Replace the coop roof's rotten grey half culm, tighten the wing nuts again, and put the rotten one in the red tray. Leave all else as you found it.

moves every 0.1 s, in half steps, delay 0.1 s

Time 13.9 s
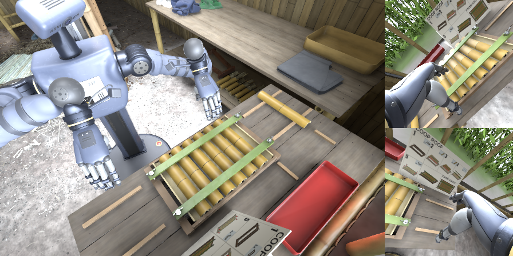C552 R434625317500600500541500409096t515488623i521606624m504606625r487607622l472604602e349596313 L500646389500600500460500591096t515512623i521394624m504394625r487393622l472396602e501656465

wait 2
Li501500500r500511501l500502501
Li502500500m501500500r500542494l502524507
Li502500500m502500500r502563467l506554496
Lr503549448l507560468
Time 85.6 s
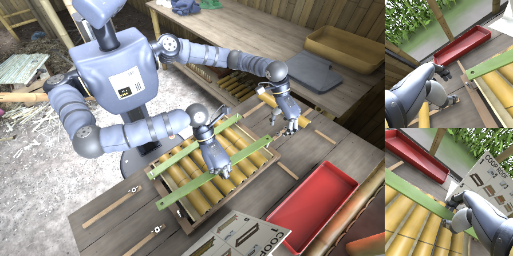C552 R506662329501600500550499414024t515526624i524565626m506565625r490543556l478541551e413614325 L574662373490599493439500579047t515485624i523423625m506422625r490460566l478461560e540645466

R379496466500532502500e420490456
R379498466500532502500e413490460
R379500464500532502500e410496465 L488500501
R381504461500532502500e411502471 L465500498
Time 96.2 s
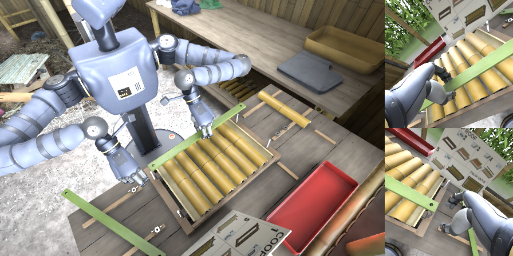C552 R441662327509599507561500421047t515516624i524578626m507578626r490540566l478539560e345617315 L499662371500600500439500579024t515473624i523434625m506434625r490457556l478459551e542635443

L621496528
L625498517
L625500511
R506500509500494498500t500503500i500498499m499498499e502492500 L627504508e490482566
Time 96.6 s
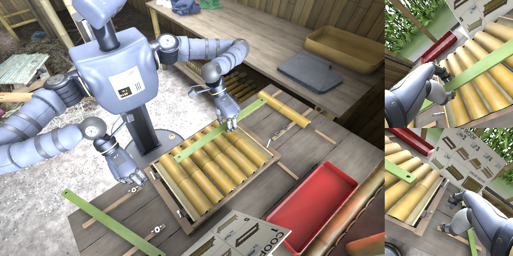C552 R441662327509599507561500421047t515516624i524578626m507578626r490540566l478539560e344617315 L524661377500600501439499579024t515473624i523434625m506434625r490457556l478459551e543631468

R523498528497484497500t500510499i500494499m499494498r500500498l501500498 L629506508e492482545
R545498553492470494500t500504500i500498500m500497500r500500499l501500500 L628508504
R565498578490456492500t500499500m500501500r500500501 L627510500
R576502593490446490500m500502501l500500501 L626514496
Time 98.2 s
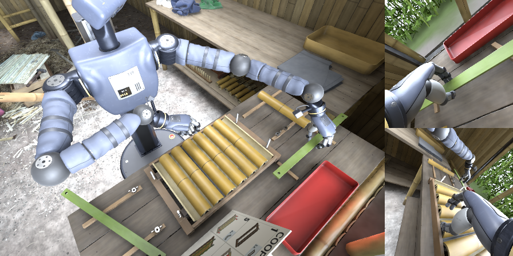C552 R483670378525597504595474517042t515518624i524575625m506575625r490540566l479539560e391625314 L615686369499600500439499579024t514473624i523434625m506434625r490457556l478459551e542636442

L500512498
hold
hold
hold
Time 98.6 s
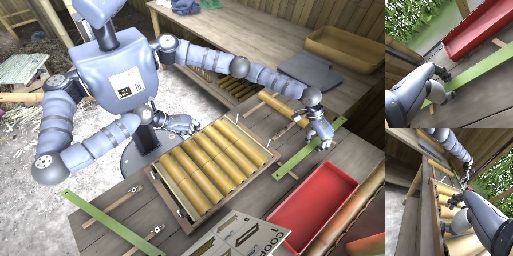C552 R483670378526597504595474517042t515518624i524575625m506575625r490540566l479539560e391625314 L615689369500600500439500579024t514473624i523434625m507434625r490457556l478459551e541638441

hold
hold
L498498498
hold
hold
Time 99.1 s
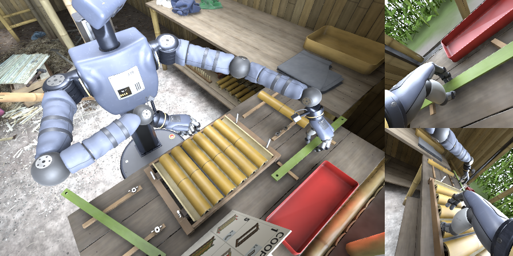C552 R483670378526597504595474517042t515518624i524575625m506575625r490540566l479539560e391625314 L614689368500600500439500579024t514473624i523434625m507434625r490457556l478459551e541638441

hold
L500500500t501486496i499506498m500508497
Lt501500500i500501500m500501500
Lt500501500i500498500m500499500
Lt500502500i500497500m500497500
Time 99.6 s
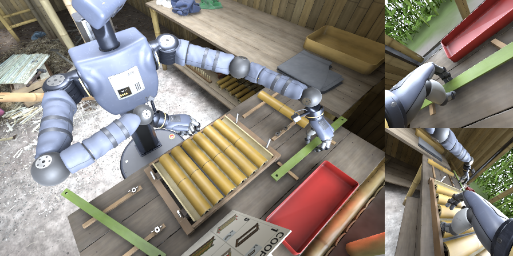C552 R483670378526597504595474516042t515518624i524575625m506575625r490540566l479539560e391625314 L614689368500600500439500579026t514474624i523434625m507433625r490457556l478459551e541638441

Lt500503500i500496500m500496500
Lt500508500i500492501m500492500r500501502l500501502
Lt501507500i500495501r500500504l500501504
Lt501504500i500497500r500501504l500501503
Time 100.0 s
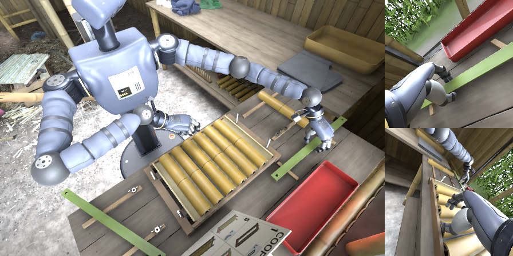C552 R483670378526597504595474516042t515518624i524575625m506575625r490540566l479539560e391625314 L614689368500600500439500579036t514479624i523428625m507428626r490457556l478459552e541638441

Lr500503504l501502503
Li501499500r500503504l501502503
Lt500499500r500501505l501501503
Li500499500
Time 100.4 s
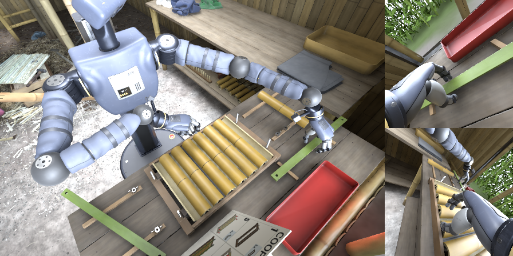C552 R483670378526597504595474516042t515518624i524575625m506575625r490540566l479539560e391625314 L614689368500600500439500579043t515483624i523425625m507424626r490460562l479461556e541638441

Lr500500502l500500502
Lr500500501
hold
L498490500t500503500i500497500m499497500
L498472500
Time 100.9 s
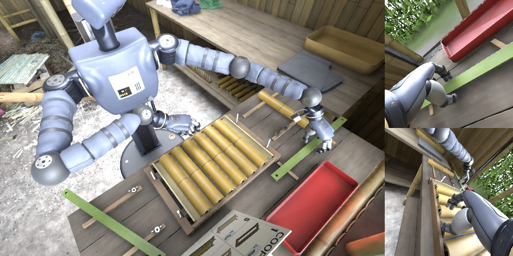C552 R483670378526597504595474516042t515518624i524575625m506575625r490540566l479539560e391625314 L614689368500600500439500579043t515482624i523424625m507424626r490460566l478462559e541638441

L489452498500506500500
L472436496500518500500
L446430490500532500500
L416434482500542500500e508480545
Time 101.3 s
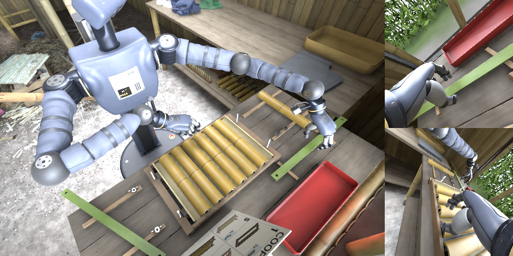C552 R483670378526597504595474517042t515518624i524575625m506575625r490540566l479539560e391625314 L610678368500600500446500584048t515485624i523421625m506421626r490460566l478462559e542635444

L393446479500546500500e508486545
L382458477500546502500
L378468476500548502500
L377474474500548502500
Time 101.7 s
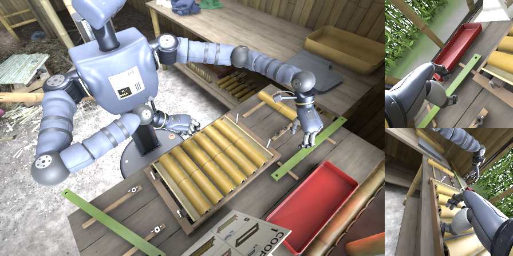C552 R483670378526597504595474517042t515518624i524575625m506575625r490540566l479539560e391625314 L587667363501600500477500597048t515485624i523421625m506421626r490460566l478462559e544633453

L375480475500548502500
L373484475501548504500
L373488475501548504500
L373492473498546502500e498504484
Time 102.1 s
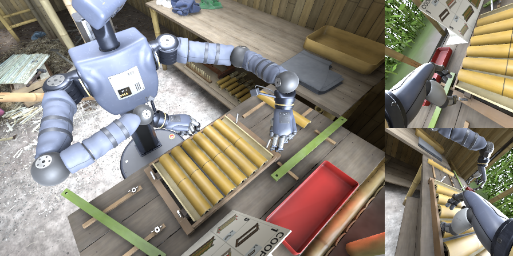C552 R483670378526597504595474516042t515518624i524575625m506575625r490540566l479539560e391625314 L561663358501600500512499599048t515485624i523421625m506421626r490460566l478462559e544634455

L373496473498546502500e498504474
L373498473500548502500e496508462
L375500473500548502500e493512452
L375504473500546502500e491514449
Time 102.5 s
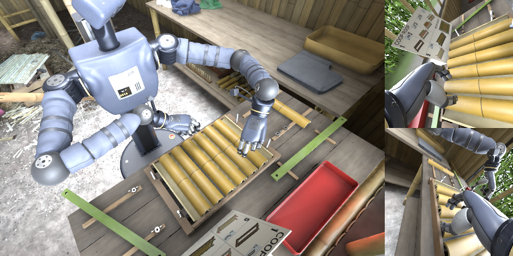C552 R483670378526597504595474516042t515518624i524575625m506575625r490540566l479539560e391625314 L531662351500600500549500587048t515485624i523421625m506421626r490460566l478462559e543636447

L378510476500546502500e488516445
L382514477500544502500e485514442
L403520481500538500500
L429522485500528500500
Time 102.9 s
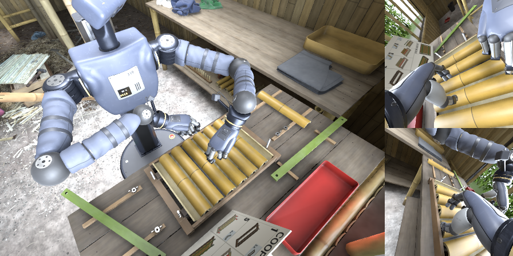C552 R483670378526597504595474516042t515518624i524575625m506575625r490540566l479539560e391625314 L508664347500600500572500569048t515485624i523421625m506421626r490460566l478462559e541638437

L459518493500516502500
L483508498
L498502500500502500500
hold
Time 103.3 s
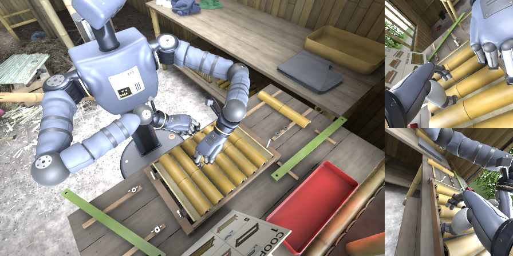C552 R483670378526597504595474517042t515518624i524575625m506575625r490540566l479539560e391625314 L501667345500600500579500562048t515485624i523421625m506421626r490460566l478462559e538640431

hold
hold
R502516498 L502518500
R505532495 L502536498
R508532490 L502540498
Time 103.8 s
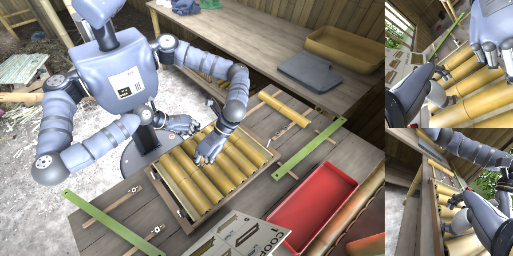C552 R483671378526597504595474517042t515518624i524575625m506575625r490540566l479539560e390626314 L501669345500600500579500561048t515485624i523421625m506421626r490460566l478462559e538641432

R510522488 L502534498498500500500
R511512485e502498502 L500528500
R511502485 L500524502
R508490490 L500516502
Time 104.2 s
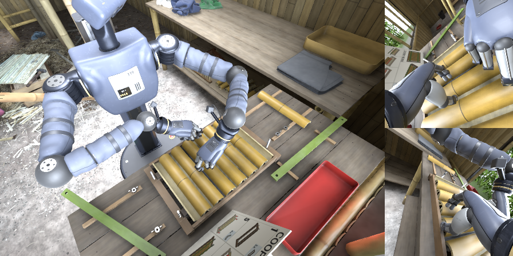C552 R485677375525597505595474516042t515518624i524575625m506575625r490540566l479539560e390628315 L501676345500600500579500561048t515485624i523421625m506421626r490460566l478462559e538645433

R503484495 L500506500
R502482498t497501500
R500482498t496501500
R500480498t496502500 Lt500501500
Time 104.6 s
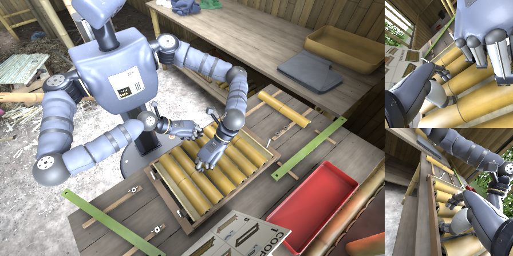C552 R486674374526597505595474516044t518517624i524575625m506575625r490540566l479539560e391626315 L501678345500600500579500561048t515484624i523421625m506421625r490460566l478462559e537645433

R500480498t496502500
R502488500t496503500 Lm501500499
R502496500
Lt500501501
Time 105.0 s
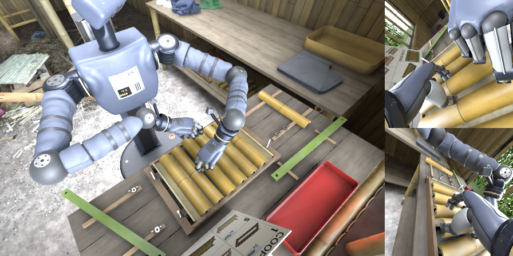C552 R486671374526597504595474516043t516517625i524575625m506575625r490540566l479539560e390624314 L501678345500600500579500561048t515485624i523421625m506421625r490460566l478462559e537645433

Rt496502500 Lm500500501
hold
Rt496503499 Lt501502500
Lt500495500i500505500m500505500
hold
Li500501500m500502499
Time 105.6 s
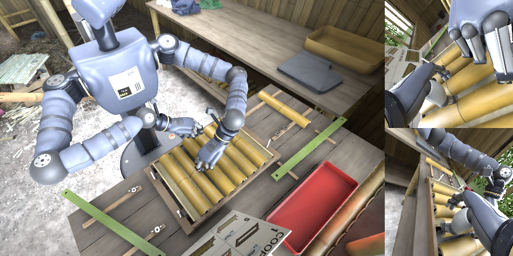C552 R486671374526597504595474516043t516518624i524575625m506575625r490540566l479539560e391624314 L501678345500600500579500561045t515483625i524423625m507423625r490460566l478462559e537645433

Rt495502499 Lt500494499i500502500m499503499
Lt501487497i500505499m499506498r500500497l501499498
Lt501482496i499509499m499509498
Lm500509498r500500497l501499497
Rt496503500 Li499510499m500510498r500500497
Ll500500498
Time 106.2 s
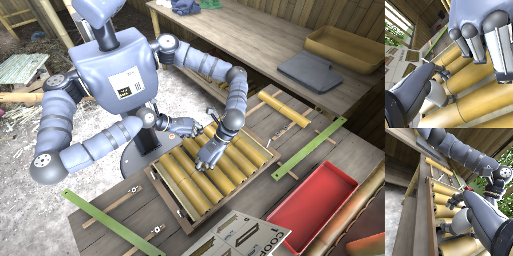C552 R486671375526597505595474516043t515517624i524575625m506575625r490540566l479539560e391624314 L501678345500600500579500561043t515482624i523423625m506424625r490460563l479461557e537645433

Lt502483497r500500497l500500498
hold
Lr500499497l500499498
hold
L502502500r500499498l500499498
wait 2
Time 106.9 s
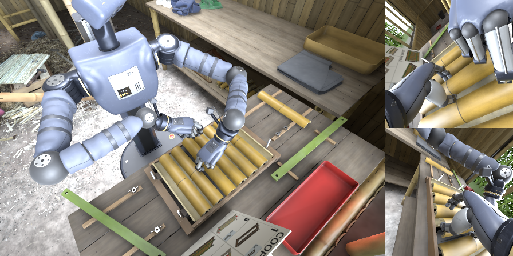C552 R486671375526597505595474516043t515518625i524575625m506575625r490540566l479539560e391624314 L501678345500600500579500561043t515482624i524424625m506424625r490459558l478459552e537645433

R495502505498488502500 Lr499499499l500499499
R489502515499476504500 L502502500
R485502524499468504500t497502499
R482504529499466504500t501500500 L502496500t501482497r500499499
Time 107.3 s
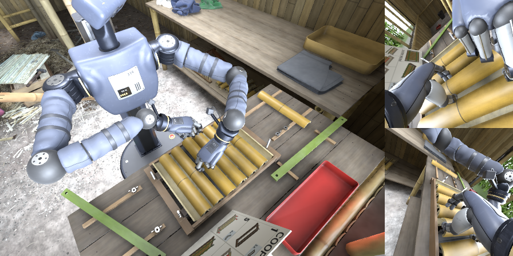C552 R485671377523597507593476527041t511520624i524575625m506575625r490540566l479539560e390621314 L501679345500600500579500561043t515482624i524424625m507424625r490458557l478458551e537646433

R482504529497466505500t503498500e507454503 L502484500
R483504522499472504500 L502470500
R478500503500484502500t502498500 L508460506498500498500
R470500484500494502500 L518458518495500497500
